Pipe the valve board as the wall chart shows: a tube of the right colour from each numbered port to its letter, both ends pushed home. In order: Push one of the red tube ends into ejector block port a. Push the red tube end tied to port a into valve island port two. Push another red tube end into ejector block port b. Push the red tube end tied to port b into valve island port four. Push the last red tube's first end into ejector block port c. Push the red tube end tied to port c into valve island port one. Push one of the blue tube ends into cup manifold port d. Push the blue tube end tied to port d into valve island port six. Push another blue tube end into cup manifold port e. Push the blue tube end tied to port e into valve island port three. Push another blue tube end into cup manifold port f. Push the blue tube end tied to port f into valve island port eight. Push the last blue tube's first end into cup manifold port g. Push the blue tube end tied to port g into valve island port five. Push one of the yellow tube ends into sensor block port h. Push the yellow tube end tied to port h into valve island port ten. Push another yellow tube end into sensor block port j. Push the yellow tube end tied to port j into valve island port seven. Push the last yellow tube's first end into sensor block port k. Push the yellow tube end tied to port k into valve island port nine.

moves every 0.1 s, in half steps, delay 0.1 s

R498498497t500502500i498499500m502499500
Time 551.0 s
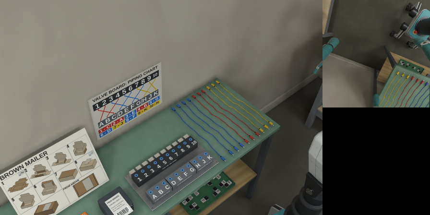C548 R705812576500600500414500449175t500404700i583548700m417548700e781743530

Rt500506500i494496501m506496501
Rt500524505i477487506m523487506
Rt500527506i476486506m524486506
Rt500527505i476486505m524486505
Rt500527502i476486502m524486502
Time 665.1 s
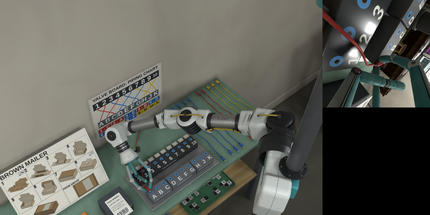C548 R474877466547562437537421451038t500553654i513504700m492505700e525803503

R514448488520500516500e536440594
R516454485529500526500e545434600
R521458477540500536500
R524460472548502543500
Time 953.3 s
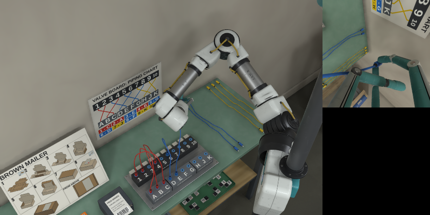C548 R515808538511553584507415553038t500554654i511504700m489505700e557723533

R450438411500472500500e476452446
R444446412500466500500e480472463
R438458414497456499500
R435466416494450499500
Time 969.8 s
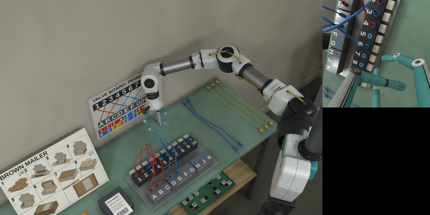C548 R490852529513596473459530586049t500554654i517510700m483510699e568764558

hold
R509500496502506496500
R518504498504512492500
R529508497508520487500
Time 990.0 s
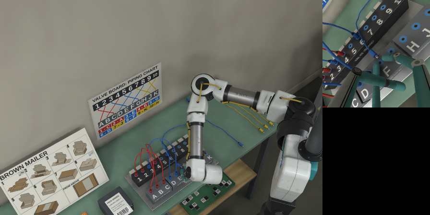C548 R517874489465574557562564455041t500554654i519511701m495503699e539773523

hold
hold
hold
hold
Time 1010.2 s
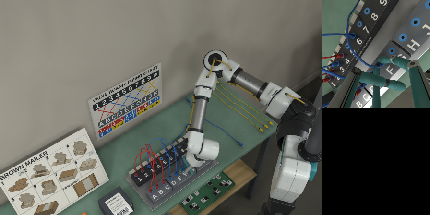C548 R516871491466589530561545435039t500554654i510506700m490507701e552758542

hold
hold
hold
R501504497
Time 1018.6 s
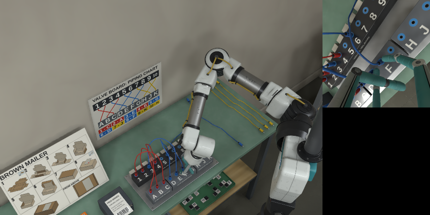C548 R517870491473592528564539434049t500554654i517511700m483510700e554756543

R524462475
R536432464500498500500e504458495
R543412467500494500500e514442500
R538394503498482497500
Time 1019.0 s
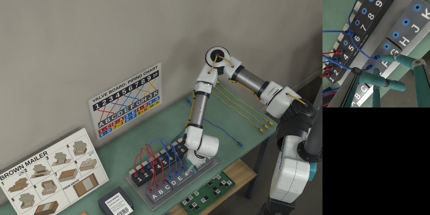C548 R521861486472592527564539434049t500554654i517510700m483510700e554750542

R531392551494466492500
R515406598489454483500
R504428622485444474500
R492454630482440466500
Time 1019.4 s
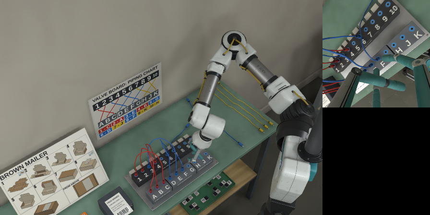C548 R525847495473595519578533446049t500554654i517510700m483510700e570742554

R485472625482436459500
R484486616485434452500
R481494606487434448500e512526511
R483502598492436445500e467512490
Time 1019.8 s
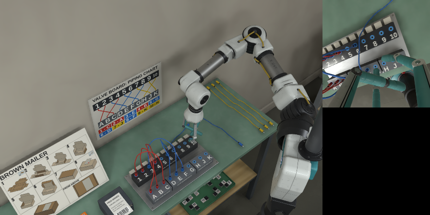C548 R524843516494600502597507477049t500554654i517510700m483510700e594747569

R484508595497438445500
R487516593503440443500
R489524591509442441500
R492534589513444441500
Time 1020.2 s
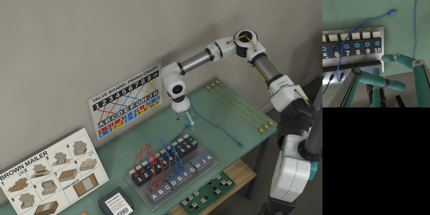C548 R524844533526597503596474512049t500554654i517510700m483510700e585749566

R494542588520446439500
R497556586523446441500
R500570584529446442500
R505586576532448447500
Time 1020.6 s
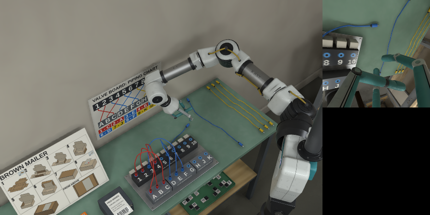C548 R524851550554581525573441535049t500554654i517510700m483510700e566754555

R507598565534450453500
R509604549531458463500
R509604535527464472500e451606441
R507594522519474482500
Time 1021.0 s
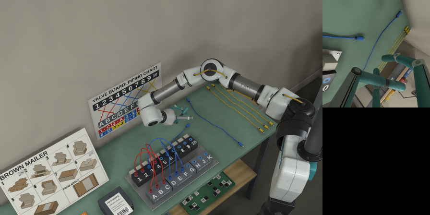C548 R526866563563558552543418538049t500554654i517510700m483510700e551768542

R505584511514484488500
R504566507508490494500e491578475
R502552503507494496500e498566479
R503532501
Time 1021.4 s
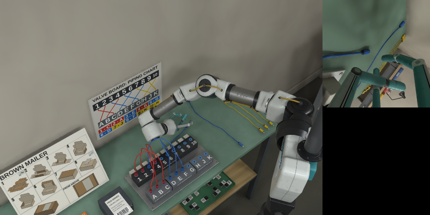C548 R526881566561548563533412535049t500554654i517510700m483510700e547785534

R502516499
hold
hold
hold
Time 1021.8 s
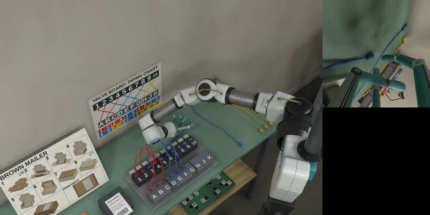C548 R526883567561547564532412534049t500554654i517510700m483510700e547788533

R499504496
R497510492
R498520489500498500500
R497524492
R502524496
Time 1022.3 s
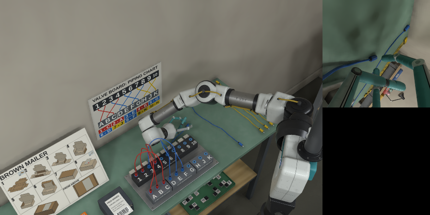C548 R526886566561547564532412535049t500554654i517510700m483510700e546791531

R504522499
R507516503
R507512503
hold
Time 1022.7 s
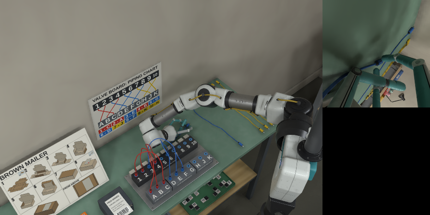C548 R526890566560547564532412535049t500554654i517510700m483510700e546793530

hold
hold
R502502503
R503504505
hold
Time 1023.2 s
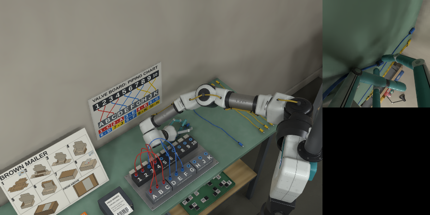C548 R526890566560548564533412535050t500554653i517510700m483510700e547793530

hold
hold
Ri495497500m505497500
hold
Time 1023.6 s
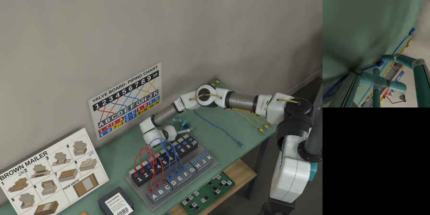C548 R526891567560548564533412536050t500555653i517510700m483510700e547793531

R504500502503500498500i495497500m505497500
Ri494497500m506496500
Ri495497500m506496499
Ri495496500m506496499
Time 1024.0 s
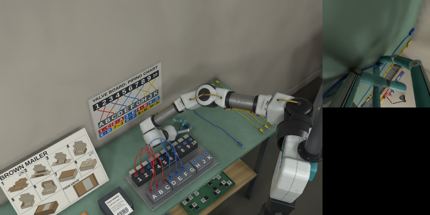C548 R526890567560548564533412535042t500555653i512507700m488507700e547793531

Ri493495499m507495498
Ri492495498m508494498
Ri490494496m509494497
Rm510494496
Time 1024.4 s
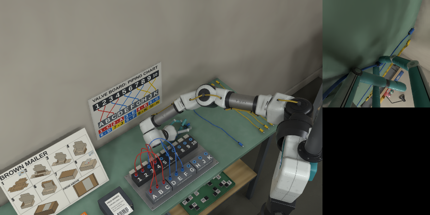C548 R526890567560548564532412535040t500555653i511506701m489506701e547793530

hold
Ri490495496
Rm509496497
hold
R503494501498500501500i492496497
R502474503494502506500
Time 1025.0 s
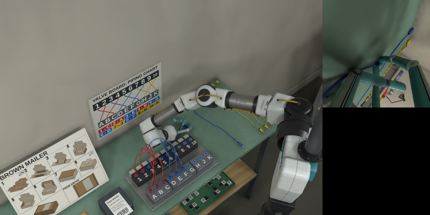C548 R526890567560547564532412535039t500554653i511506701m489506701e547793531

R500448507491502511500
R498418508486504514500i491498498m508498498
R499396503482498517500
R502380496481490518500
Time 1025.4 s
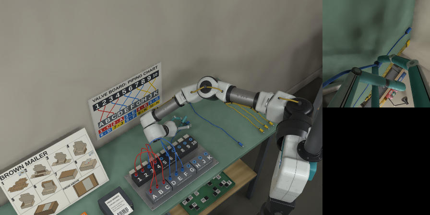C548 R526882568557555561538416540038t500554654i511503701m489503700e551780541

R505374489483474514500
R503376483487460509500
R501388480491448504500
R497402478497444502500
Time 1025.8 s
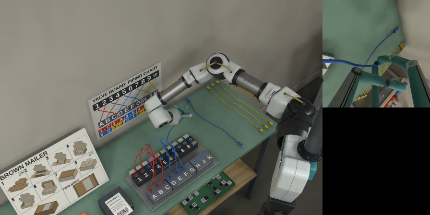C548 R525865567545565562538424552038t500554654i511503701m489503701e559764550

R497416478500442500500
R497426478502440499500
R494424473501444497500e542430513
R490414463501450497500e538430506
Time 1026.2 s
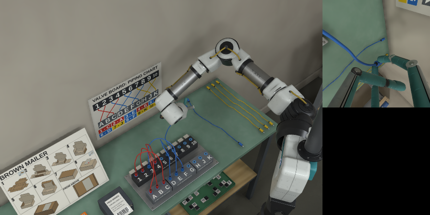C548 R523850565521566572519425563038t500554654i511503701m489503701e567750555

R485404448497462499500e529434497
R477402433493474500500e522442493
R476418427481482501500e525456498
R475444430466486499500
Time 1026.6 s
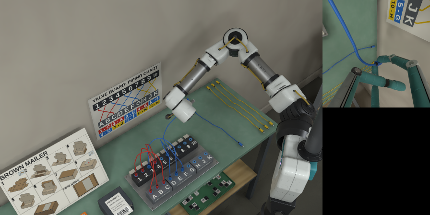C548 R519835558502567574502426567038t500554654i511503701m489503701e573738555

R480476441451490499500
R486504454443492497500
R490524463438494498500
R494536466438496498500
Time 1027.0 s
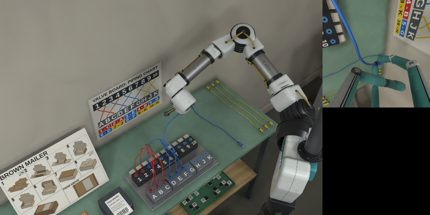C548 R515830546498583556496444583038t500554654i511503701m489503700e579736558

R495540470438498498500
R498542472438500498500
R500544478438500498500
R501546483438500498500
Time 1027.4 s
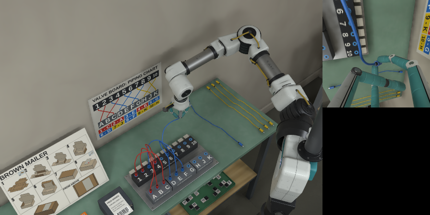C548 R514839538500598519494481598038t500554654i511504701m489503700e591748568

R502554489438502498500e543570529
R501560494438502498500e541574526
R500564500440502497500e529572519
R501564504442502493500
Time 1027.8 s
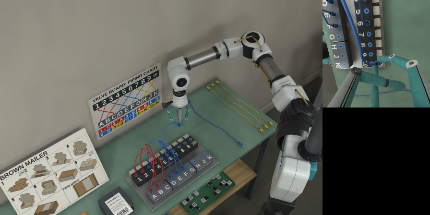C548 R514847534502599487495513599038t500554654i511504701m489503700e596757571

R500566500448504491500
R499568488458502492500
R500564474471502493500
R501556466
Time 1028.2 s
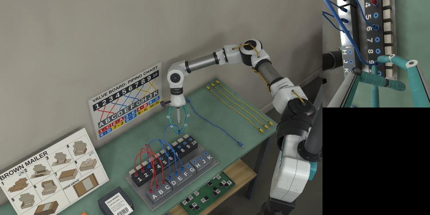C548 R514860532507589455498545589038t500554654i511504701m489503700e595771572

R502544463
R505534468
R503522476
hold
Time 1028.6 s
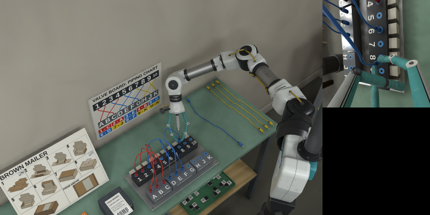C548 R514868527508587451499549587038t500554654i511504701m489503700e593775571

hold
hold
R502498496
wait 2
R501498494502500503500
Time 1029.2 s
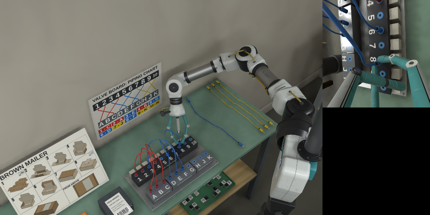C548 R515869526507587452499549587038t500554654i511504701m489503700e593775571

R502496492506500508500
R501496490509500511500
R501498490509500511500
R502502492
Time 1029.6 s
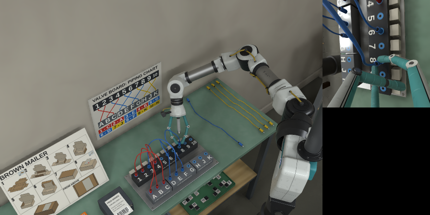C548 R514869525504589454497546589038t500554654i511504701m489503700e595774572

R502506496
R503508498
R503508498
R501506497
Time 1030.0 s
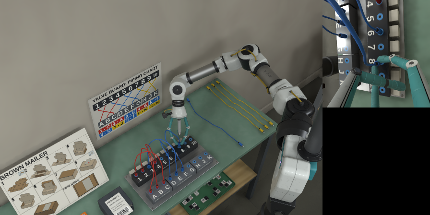C548 R514870525502590456496544590038t500554654i511504701m489503700e596774572

R501504497
R501502497
hold
hold
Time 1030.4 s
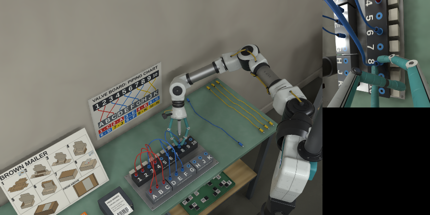C548 R514871525502590456496544590037t500554654i511503701m489502700e595775572

Rm508499498
R502502499i491498497m508498497
Ri491497497
Rm508498497
R502498496m508499498
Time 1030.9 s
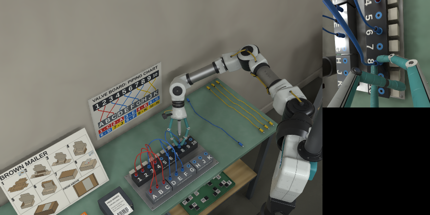C548 R514872525502590456496544590037t500554654i511501700m489500700e595775572

R502498496i491500498
hold
hold
Ri491503498m509505499
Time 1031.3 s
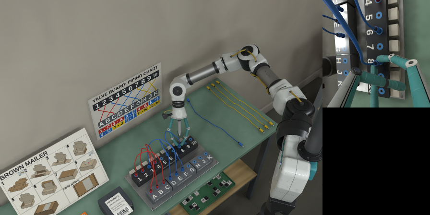C548 R514872525502590456496544590037t500554654i511501700m489500700e595775572

Ri486505497m514507498
Ri482505496m517506498
Ri479503494m519504496
Ri478501493m521503494
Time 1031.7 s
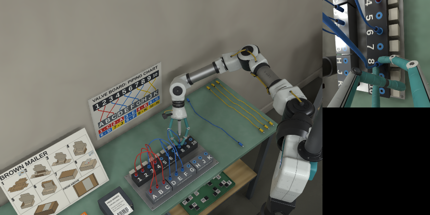C548 R514871525502590456496544590038t500554654i510506701m489506702e595775572

Ri479499493m522501493
hold
hold
hold
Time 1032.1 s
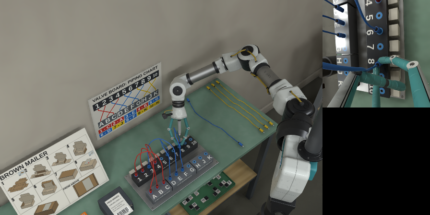C548 R514871525502590456496544590039t500554654i509507701m489506702e595775572

R501502497
R501504494
hold
hold
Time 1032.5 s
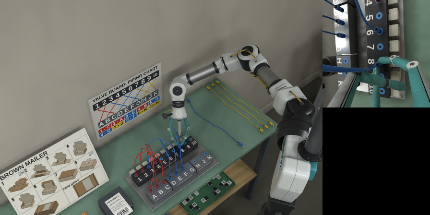C548 R514871524502590456496544590038t500554654i509507701m490506702e595775572

R501504497
hold
hold
Ri507504500m493504500
